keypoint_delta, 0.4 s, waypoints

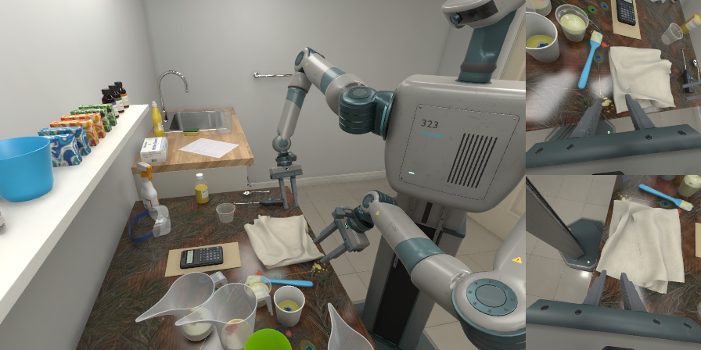R 116 643 957, 15 90 -41, -97 5 -25, 33. L 190 630 673, -46 85 26, -22 -40 89, 56. Camera 1508, 0 46 89, 100 0 0

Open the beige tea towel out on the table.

R540534503515492498518493488 L501500501500499499500499499
